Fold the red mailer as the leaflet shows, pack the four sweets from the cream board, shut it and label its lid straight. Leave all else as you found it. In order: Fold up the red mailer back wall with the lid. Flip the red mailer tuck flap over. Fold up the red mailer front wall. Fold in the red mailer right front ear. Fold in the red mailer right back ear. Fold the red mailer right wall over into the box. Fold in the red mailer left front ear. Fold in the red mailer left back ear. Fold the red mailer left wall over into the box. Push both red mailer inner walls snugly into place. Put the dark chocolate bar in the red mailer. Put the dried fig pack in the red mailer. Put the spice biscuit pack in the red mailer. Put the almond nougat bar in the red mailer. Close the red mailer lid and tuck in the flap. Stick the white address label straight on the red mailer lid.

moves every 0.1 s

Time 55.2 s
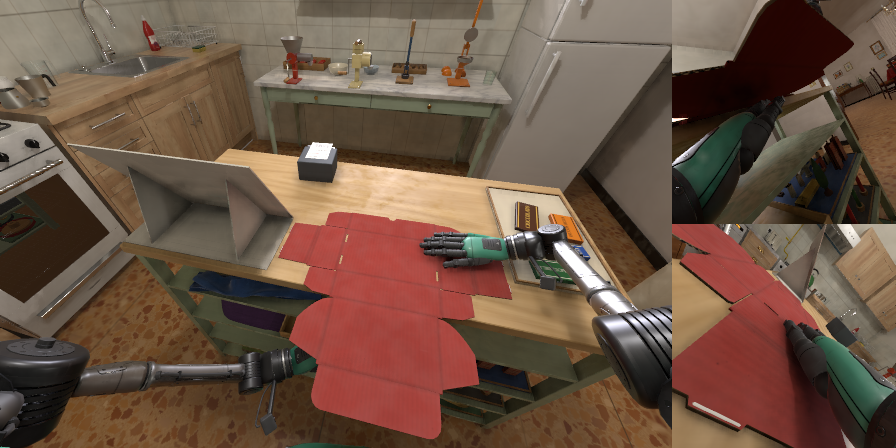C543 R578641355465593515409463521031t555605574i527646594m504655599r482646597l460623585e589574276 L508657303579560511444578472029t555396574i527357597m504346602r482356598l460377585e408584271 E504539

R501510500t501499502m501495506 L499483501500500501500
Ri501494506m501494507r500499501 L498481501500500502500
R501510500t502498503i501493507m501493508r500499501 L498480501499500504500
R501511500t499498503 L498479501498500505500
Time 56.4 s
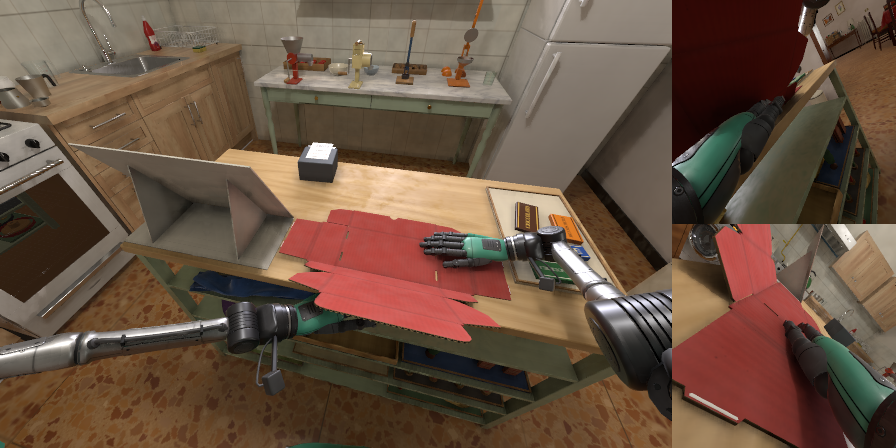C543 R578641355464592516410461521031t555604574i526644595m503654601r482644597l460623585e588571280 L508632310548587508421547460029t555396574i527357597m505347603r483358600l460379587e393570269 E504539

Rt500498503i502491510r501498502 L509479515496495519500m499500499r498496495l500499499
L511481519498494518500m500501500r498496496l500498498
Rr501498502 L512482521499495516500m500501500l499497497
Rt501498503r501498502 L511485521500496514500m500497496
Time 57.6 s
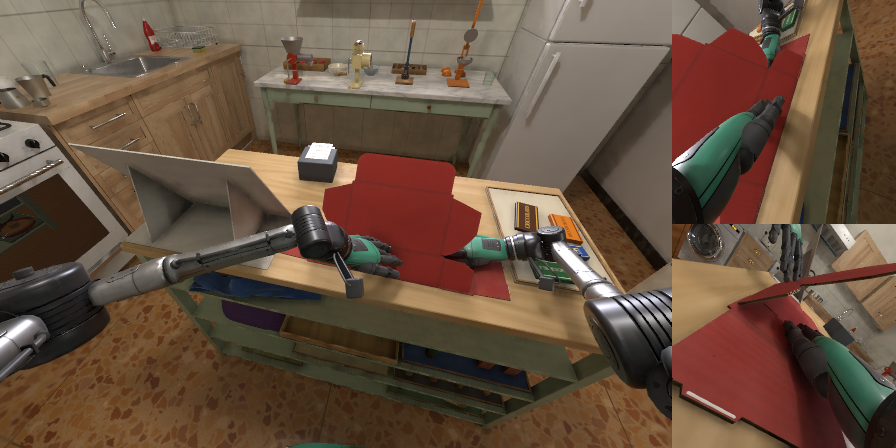C543 R578641355463592516411461521030t556604575i527644596m504654601r483645598l460623585e587571280 L512619330492600502413494452026t555396574i527357597m504352609r484354596l460377585e416570289 E504539

Ri502491509r500500499 L504502513496500506500r495498497
Ri502490509 L502501507
Rt502498503r499499500 L501502504500499501500m500501500r495498497
Rt501498502r499500500
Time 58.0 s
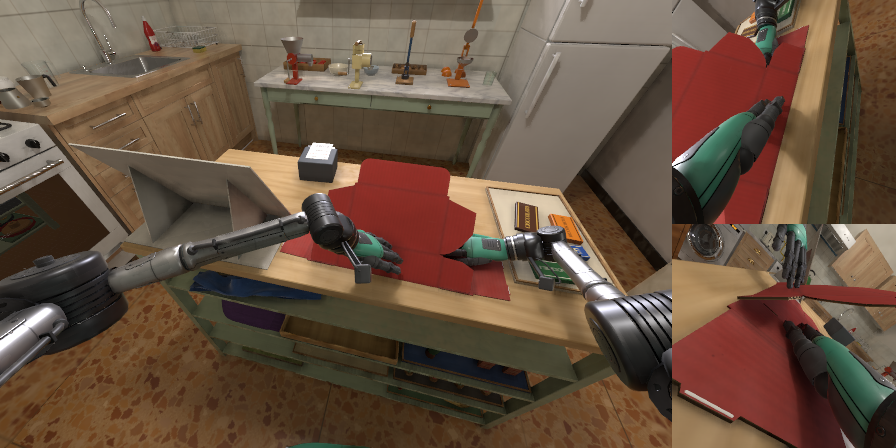C543 R578641355464592516411461522030t556604575i527644596m504653602r483645597l460623585e588571280 L513619333487599500413488453027t555396574i527357597m505350606r484355596l460377585e419569292 E504539

Ri502489510 Lm500496495r494498498
Rt501498503m503491510 L501503504r494498498
Rt501498502 L501506505m500494492
L501508506m500500499r494498497
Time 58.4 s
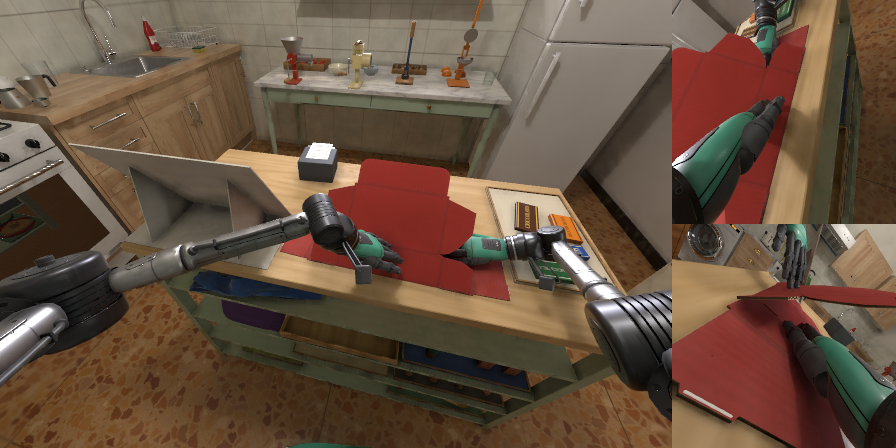C543 R578641355464592516411461522030t556604575i527643596m504654602r482645597l460623585e588571280 L513619333487599500413488453028t555396574i527357597m505349605r483355597l460377585e419569292 E504539

Ri502489511 L501510506
Rt500499502 L501510505m500497496
Rt502499501m503490509 L501511505m499495494
Rt500499501 L501511505m499495493r494498497
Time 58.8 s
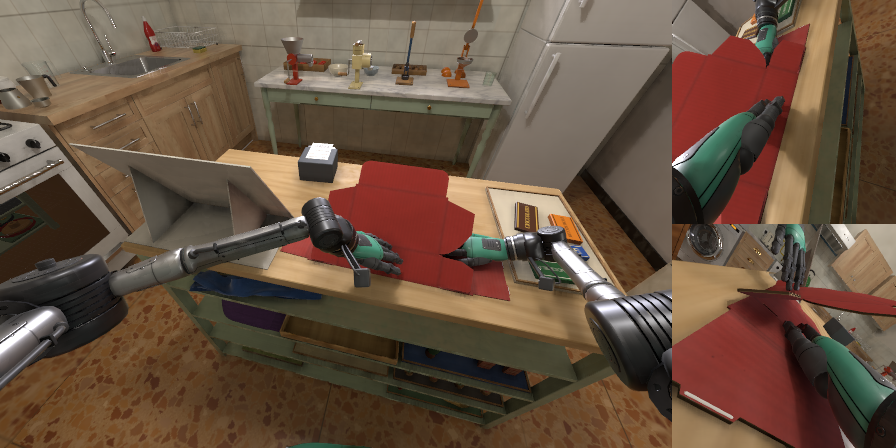C543 R578641356464592516411461522030t555603575i526643597m504653603r482645597l460623585e588571280 L513621334488599502412491453028t555396574i527357597m505349605r482354596l460377585e419570291 E504539

Rt501499501m504492507 L501511506m499496494r494499498
Rm504492508 L501511506m499497495r495500500
Rt500500501m504491509 L501512506497498503500m499497494
Rt501500500 L501512506m499497494
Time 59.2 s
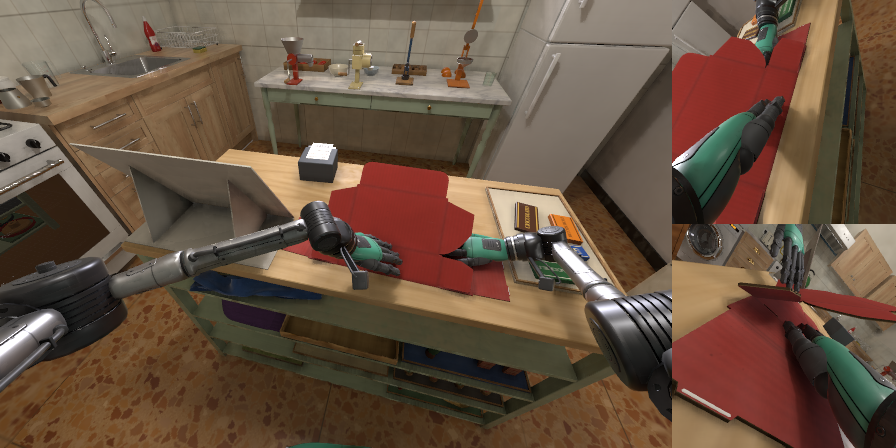C543 R578641356464592516411461522029t555604575i526643597m503653602r482645597l460623585e588571280 L513622334490599502412492453029t555396574i527357597m505347603r481353595l460377585e419571291 E504539

R502515499i503489511m505491509 L501512505m498498494r496500499
Rt502499500 L502512505m498497494r496500500
Rt503499500i504490511 L502512506m497499495
Rt502499500m506491509 L501512505r497502502
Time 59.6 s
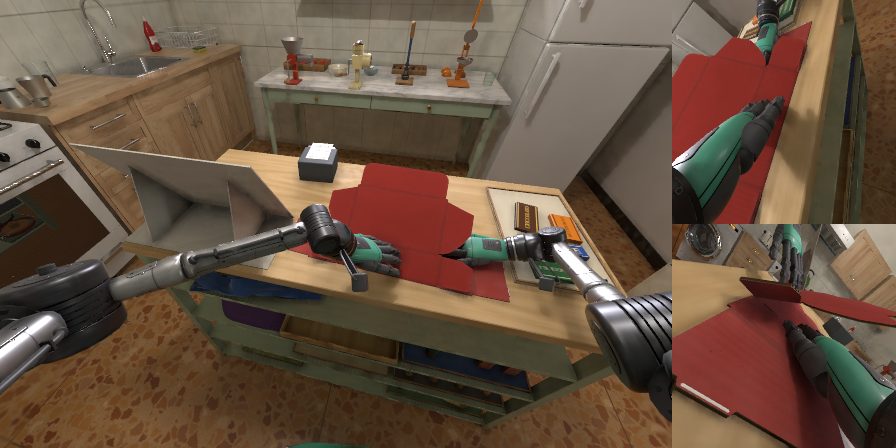C543 R578641356463592516411461522030t556604575i526644597m503653602r482645597l460623585e588572280 L513623335490599503412493452030t555396574i527357597m505344597r480351592l460377585e419572290 E504539

Rt501499500 L501512505r498503503
R501515500 L501513505m497500501r499504504
Ri505490510 L501513506m497501502r499505505
R501515500t500500501 L501513506m497501503r500507509
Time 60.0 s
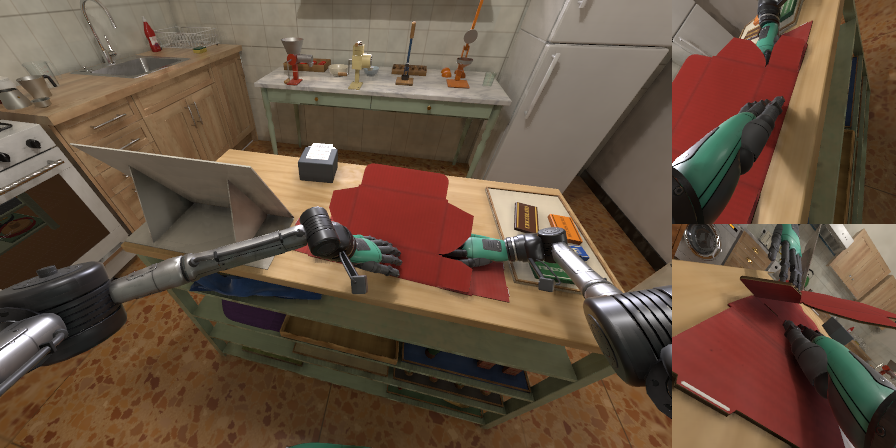C543 R578641356463592516411460523030t556603574i526644597m503653602r482645597l460623585e587571281 L514624335492600504412495452030t555396574i527357597m505344596r480351591l460377585e419572290 E504539

Rm507492509 L501514506r500508510
Ri505489510 Lm496502503r501508510
R501516500 L501515505m496502503r501509510
Rt501499500i506490509m507493508 Lm495502504r501509510
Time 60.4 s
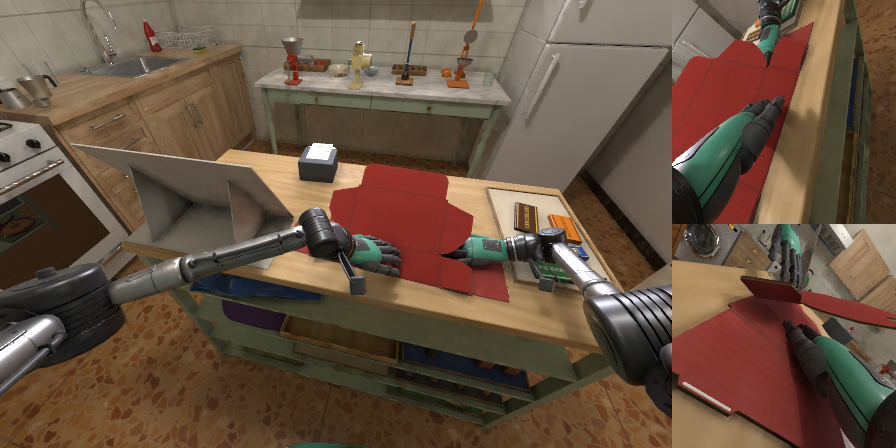C543 R578642356463592516411460523030t556604574i526644597m504654602r482645597l460623585e587570281 L514624336493600506412496452030t555396574i527357597m506345598r480352593l460377585e419572290 E504539

Ri506489510 L500516505m495502504r502507509
Rm506492508 Lr502507508
Rt500500501m506491509 L500516505m494503504r502508510
R502516500t503499501i506489510m506492508 Lr502510511
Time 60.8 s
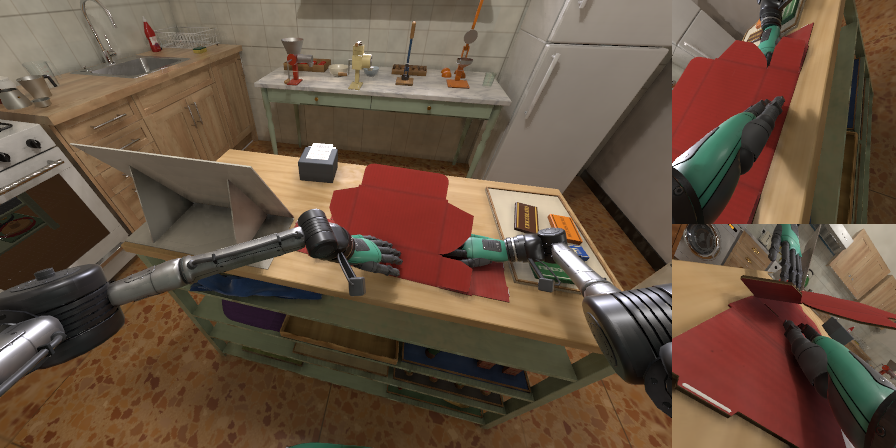C543 R578642356463592516411460523030t556604574i526644596m505654602r482645597l460623585e587570282 L514624336494600506412497453030t555396574i527357597m506344599r481352593l460377585e418573290 E504539

Rt500500501m506493507 L500517505m494504505r503511512
Ri507488511m505493507 Lm493505504r503512512
Rt501499501 Lm493504504
Rt500499501m505492508 Lr503512512
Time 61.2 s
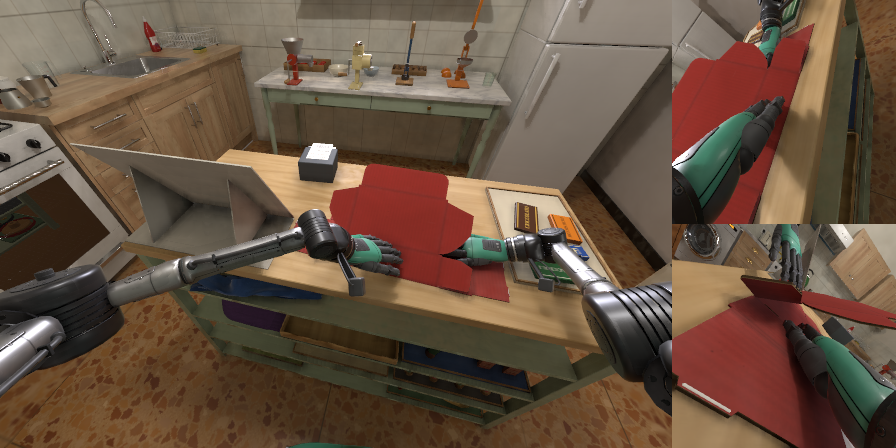C543 R578642356463592516411460523030t556604574i526644596m505654601r482645597l460623585e587570282 L514624336494600507412498453030t555396574i527357597m506345600r482354595l460377585e418573290 E504539

Rt502499500i507487512m505491508 Lm492504504
Rt500499501 Lm492505505
L500518504r503511512
Rt500500501m504490509 Lm491505505
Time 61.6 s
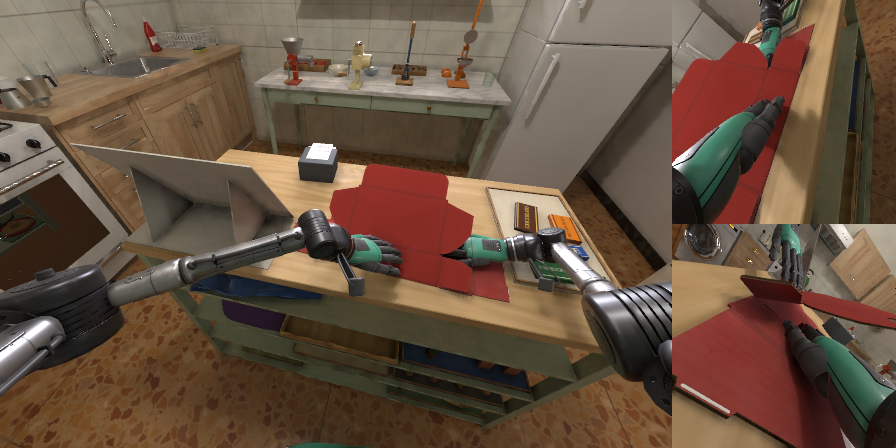C543 R578642356463592516411460523030t556604574i526643596m505653601r482645597l460623585e587570282 L514624336495600507412498453030t555396574i527357597m506346600r482354596l460377585e418573290 E504539

Rt500500501m504491509 Lm491505505r503512513
Ri508487513m504492508 Lm491506506r503513513
L499518505r503512512
Rt501499500i508487512m504492509 Lm490506506
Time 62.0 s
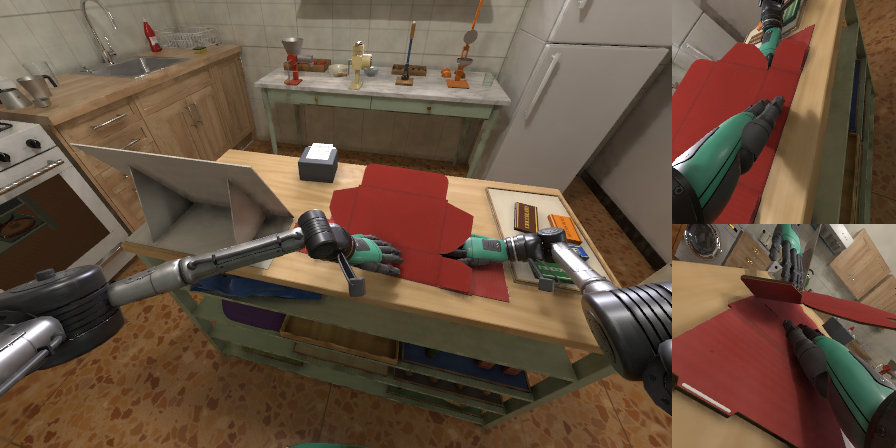C543 R578642356463592516411460523030t556604574i526644597m505653601r482645597l460623585e587570282 L514624336495600507412499453029t555396574i527357597m506346601r481355597l460377585e418573290 E504539

Lm490506506r504512511
Rt500499500m504490510 Lm490506507
Rt500500501m504491509 Lr504512512
Rt503499500
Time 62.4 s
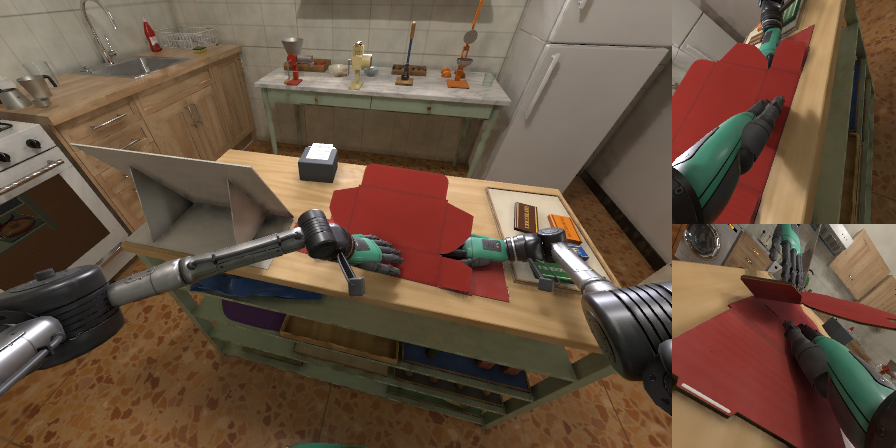C543 R578641356463592516411460523030t556604574i526643597m505653602r482645597l460623585e587570282 L514624336495600507412499453029t555396574i527357597m506346602r481355597l460377585e418573290 E504539

Rt502499500i509487512m503491509 Lm489505504r505513512
Rt500500501 Lm489505505
Lm489505504
Lm489506505
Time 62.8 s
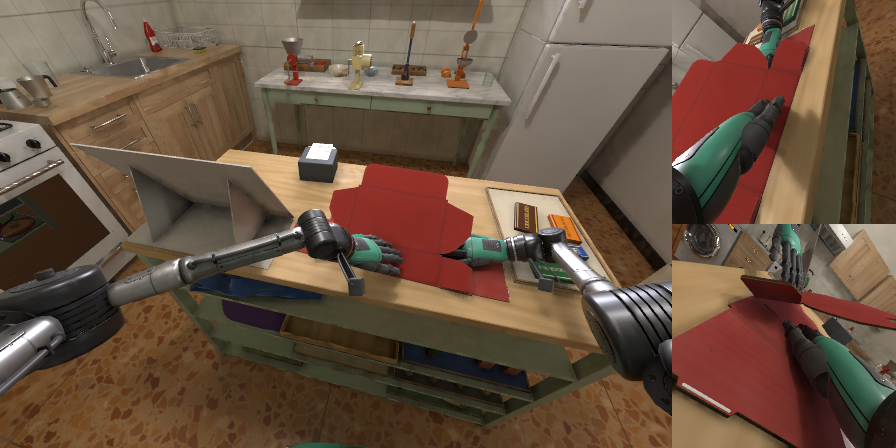C543 R578641356463591516411460523030t556604574i526644597m505653602r482645597l460623585e587570282 L514624336495600507412499453029t555396574i527357597m506346602r481355597l460377585e418573290 E504539

Rt499500501i509487511 Lm489508506r505513513
Lm488506505
Lr506513513
Rt500499500m502491509 Lm488507506r506513512
Lm488507506
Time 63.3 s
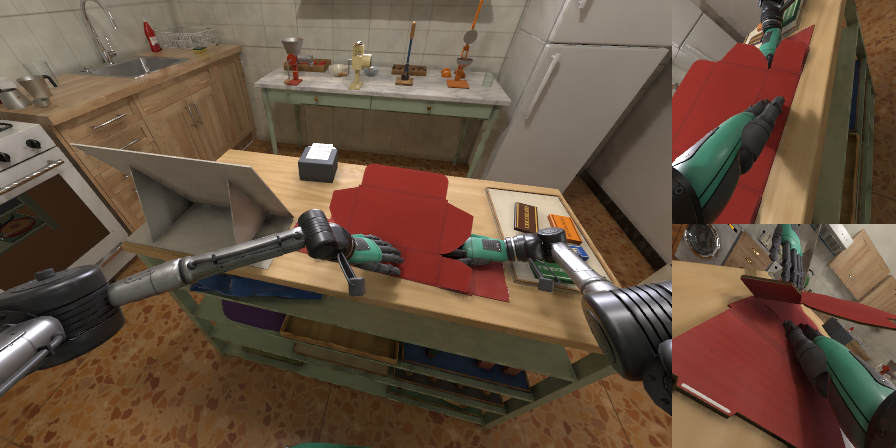C543 R578641356463592516411460523029t556604575i526643597m505653602r482645597l460623585e587570282 L515624336495600507412499453029t555396574i527357597m505346601r481355597l460377585e418573290 E504539

Rt499500501
Lm487507507
Lm487508507
Lm487507506r507513512
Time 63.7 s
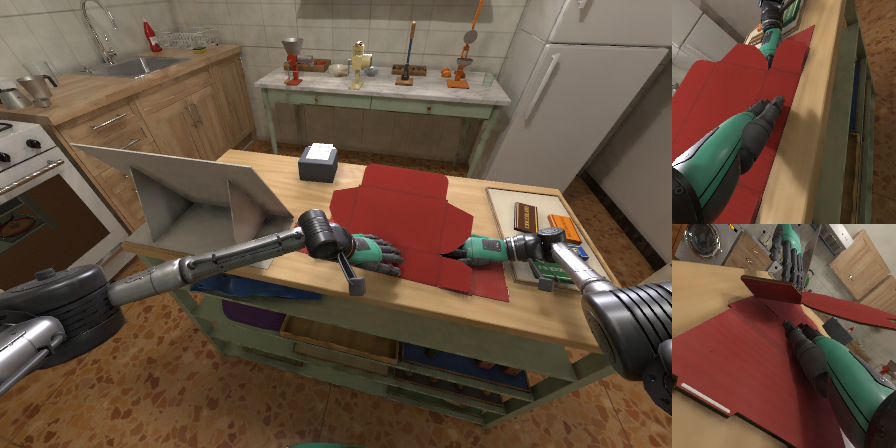C543 R578641356463592516411460522029t556604575i526643597m505653602r482645597l460623585e587570282 L515624336495600507412499453029t555396574i527357597m505347602r481355598l460377585e418573290 E504539

Rt500499500m502492509
hold
Rt499500501 Lr507512512
Ri510487512 Lm486507506
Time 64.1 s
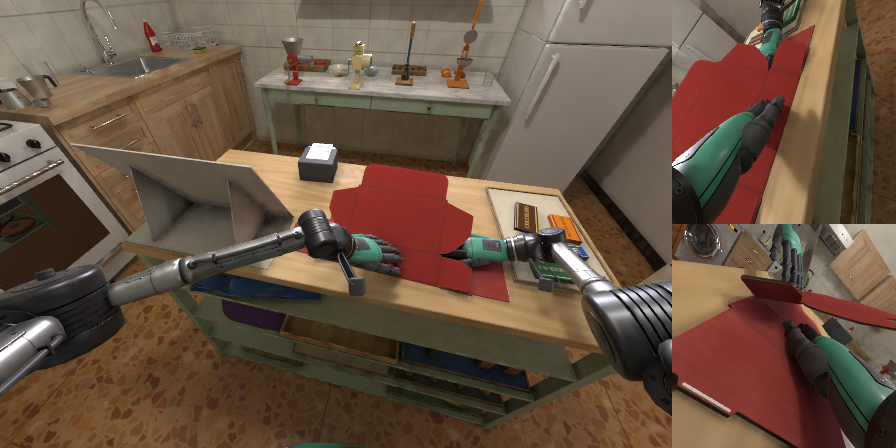C543 R578641356463591516411460523030t556604575i526643597m505654602r482645597l460623585e587570282 L515624336495600507412499453029t555396574i527357597m505347602r481355598l460377585e418573290 E504539

Rm502491509 Lr508512512
Lm486507507r508512511
Rt500499500 Lr508511511
Rt501499500i508487512m501493507 Lr508511510
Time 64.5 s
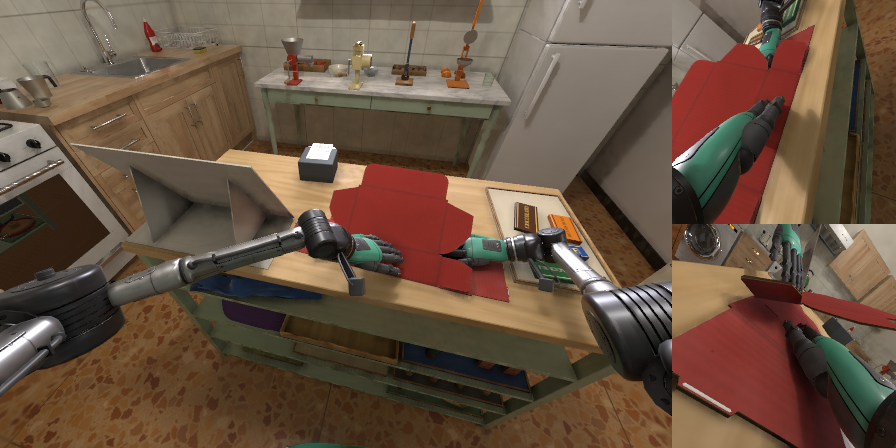C543 R578641356463591516411460522030t555604574i528644597m505653602r482645597l460623585e587570282 L515624336495600507412499453029t555396574i527357597m505346602r482355597l460377585e418573290 E504539

Rt500500501m501492507 Lm486506505
Rt501499501 L498519504
Ri508487511m502492508 L497515501491497509500r508512511
Rt499500501m502491509 L495510499491497508500m485506505r508513512
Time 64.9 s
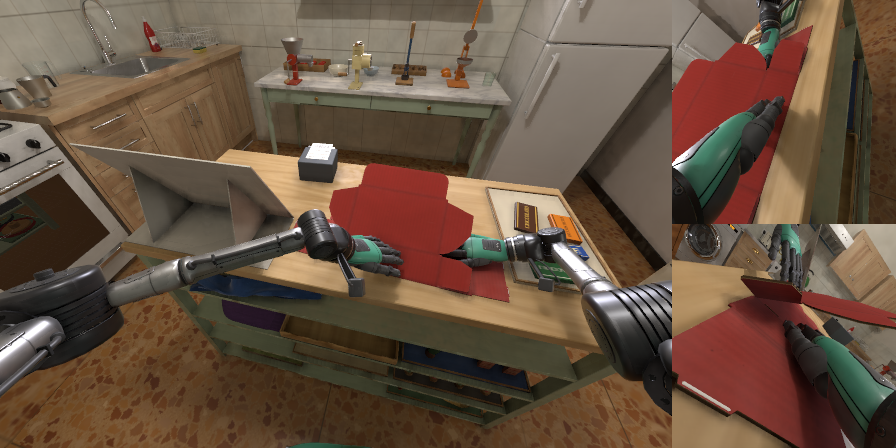C543 R578642356463591516411460522030t556604574i528644596m505654601r482645597l460623585e586570282 L514624335494600506411498454030t555396574i527357597m501345600r488358601l460377585e418573289 E504539

L494505499493496507500m488506505r504511510
Ri507487512 L494501498494496505500m490507506r500509507
Ri506486513 L494498497m491507505r499508506
Rm500490510 L495496496496497502500m496506506r501505504
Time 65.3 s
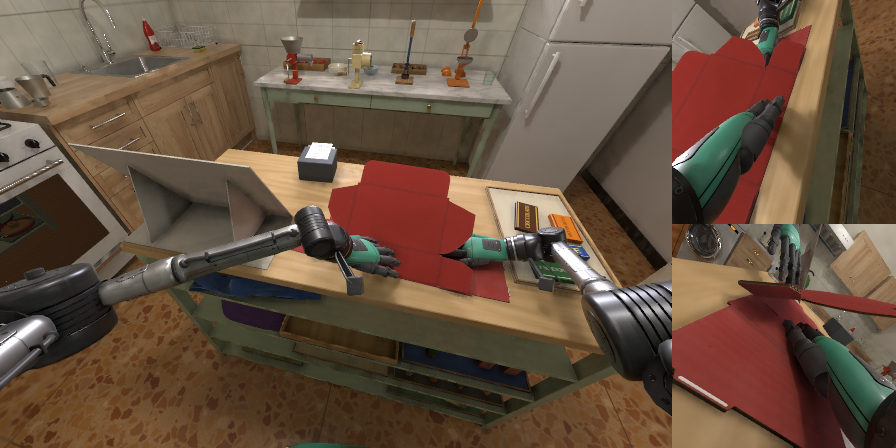C543 R578642355463591516411460522030t556604574i529644596m505654601r482645597l460623585e586570281 L512622332492600502413494452028t555396574i527357597m494349603r488369609l460377585e416572289 E504539

Ri505486513 L496497491499497497500m499506505r498494495
Rt498499502m500490511 L497500485501497493500m501503503r497491493
L496504481501498489500m502502502r497492493
Rt497499502i504486514 L496507478501499487500m503500500r497495495
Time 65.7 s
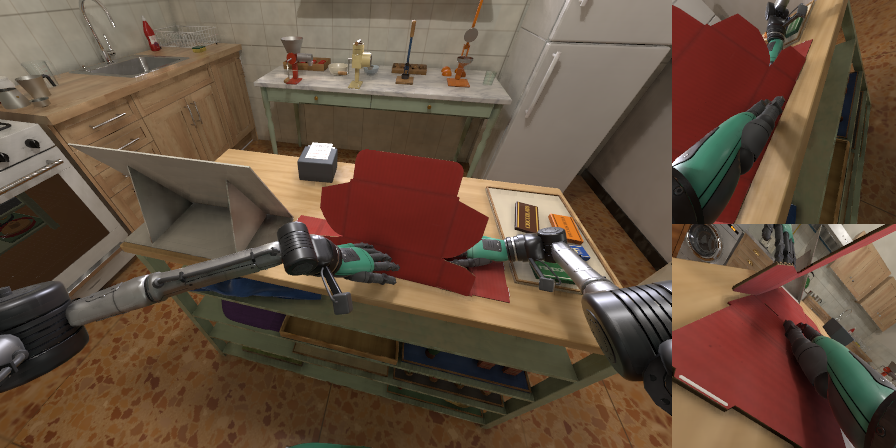C543 R578642355463591516411460522030t556604574i528644596m505654602r482645597l460623585e586570281 L510621325505600504414506449026t555396574i527357597m496352607r484362604l460377585e409573283 E504539

Rt497500502m500490510 L496510477501500488500m505499500r498497497
Rt500499502 L497510476501500489500m506495496r499495495
Ri504487512m500490510 L496506475500500493500m506495496
R502514500t499499502e500506497 L492502476500500497500m504497497r500497497
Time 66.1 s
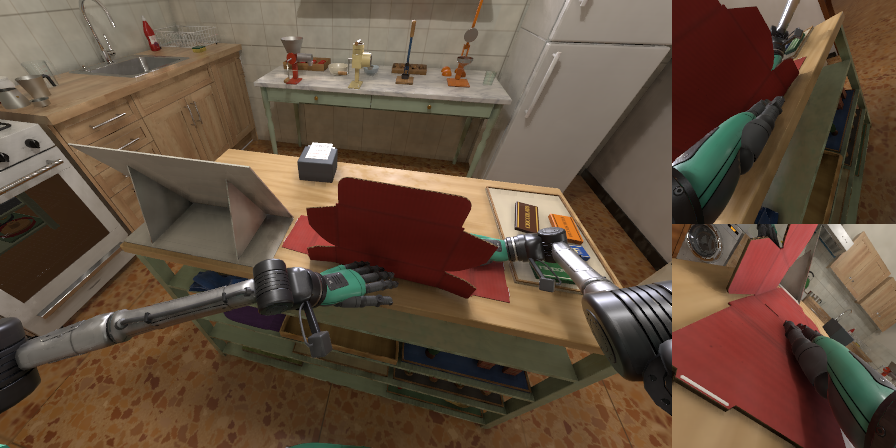C543 R578641355462591516411460521030t555604575i528644597m504653602r482645597l460623585e586570281 L509624314518598506416518449029t555396574i527357597m503347603r483356599l460377585e400576273 E504539

R502507500e509517483 L480499481500499499500
R502498500t499500501i504486512e516521475 L466498486500498500500
R505487498498500493500e520517472 L456497489500497501500
R510477494498501494500t500501499i502489509e523510473 L450497491500497501500
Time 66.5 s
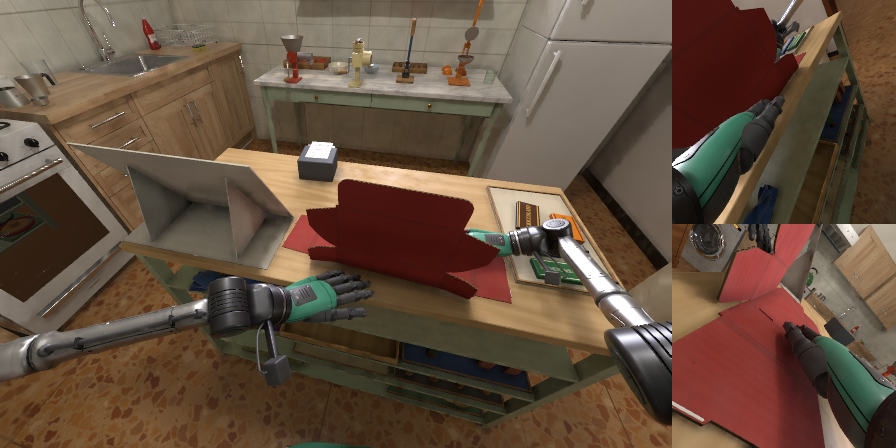C544 R579637354467593514409464522021t554603576i531634606m505646610r482645597l460623585e592576272 L493622307518598507418519447029t555396574i527357597m504347602r483356598l460377585e388569262 E504539

R518469491498502495500t501501499i501493506m499497502 L447496491500497501500
R523464489498503497500i498505497m499506494 L446495491500496501500
R525464486497504497500i496510492m500508492 L447495491500496501500
R526464486497504497500t501500500i496511489m500508493 L447495492500496501500
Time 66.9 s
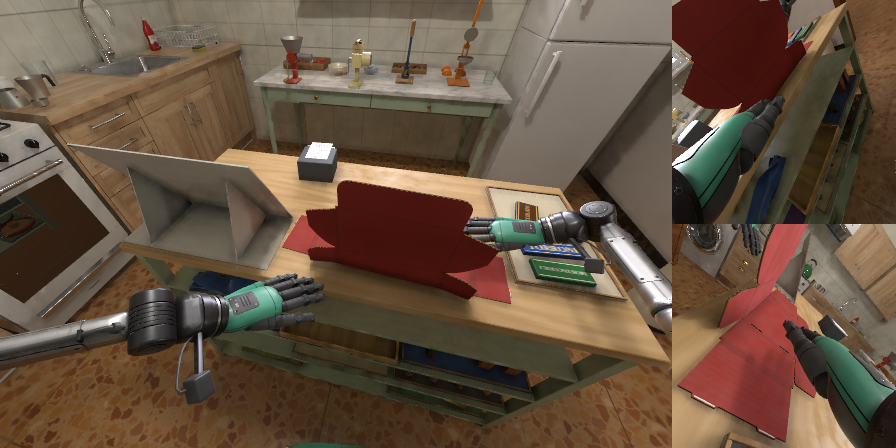C543 R587624350472595513409469527024t555604575i529636605m504650606r482645597l460623585e602576262 L473621304517598509420519443029t555396574i527357597m504347602r483356598l460377585e375549249 E504539

R526464486497504498500i497506493m500504496 L447493493501494501500
R526464486496504498500i499504496 L447492495501491500500
R526464486496504498500t501500500 L447489499502487499500
R526465487497503498500t499500500 L448486503503483498500
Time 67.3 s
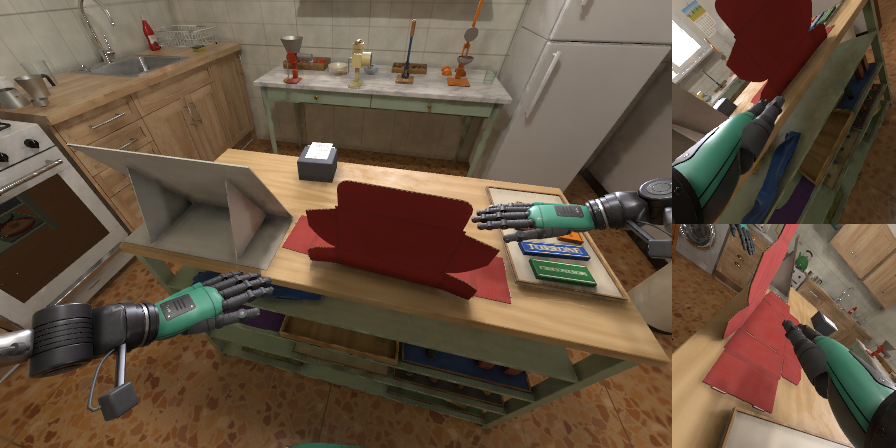C543 R600606343476597509410475535030t557603575i527644597m504653602r482645597l460623585e611571255 L447616303516598515431522431029t555396574i527357597m504347602r483356598l460377585e372527235 E504539

R522471489497503498500 L450484504503480498500
R516478492t497501500 L451485504504479498500
R509487495499501499500t499501500 L460488503503483498500
L471491503502488498500
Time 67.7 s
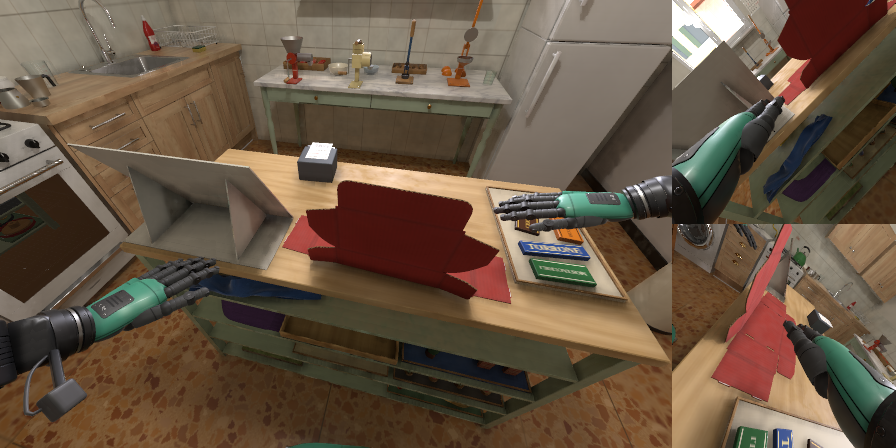C543 R606598340478597508410477538030t555604575i527644597m504653602r482645597l460623585e614567253 L429609305514596524452528417029t555396574i527357597m504347602r483356598l460377585e374522216 E504539

Rt502499500 L483496502501493500500
Rt501500500
Rt499500500
Rt499500500 L500500500500500500500
